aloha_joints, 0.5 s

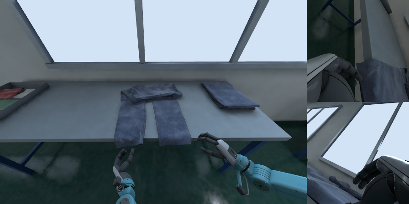R joints 37 75 -83 106 54 47 8, 420 -238 52, 52 65 -55, 49 30 82, 41, tips 15 19 124, 21 75 126, 4 75 126. L joints -4 17 -51 113 112 74 19, 402 130 8, 97 -24 -2, -19 -81 56, 48, tips 15 -15 124, 21 -78 125, 4 -79 125. Torso joints 272. Base. Head 0 40. Camera 167 0 536, 77 0 -64, 0 -100 0
[-0.077, 0.300, -0.897, 1.976, 1.955, 1.286, 0.340, 0.50, 0.015, -0.015, 0.124, 0.021, -0.078, 0.125, 0.004, -0.079, 0.125, 0.652, 1.307, -1.455, 1.847, 0.946, 0.820, 0.140, 0.43, 0.015, 0.019, 0.124, 0.021, 0.075, 0.126, 0.004, 0.075, 0.126, 0.272, 0.000, 0.000, 0.000, 0.000, 0.699]

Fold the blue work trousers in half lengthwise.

[-0.108, 0.309, -0.825, 2.006, 2.088, 1.146, 0.613, 0.52, 0.015, -0.015, 0.124, 0.021, -0.079, 0.125, 0.004, -0.079, 0.125, 0.652, 1.307, -1.455, 1.847, 0.946, 0.820, 0.139, 0.43, 0.015, 0.019, 0.124, 0.021, 0.075, 0.126, 0.004, 0.075, 0.126, 0.272, 0.000, 0.000, 0.000, 0.000, 0.699]
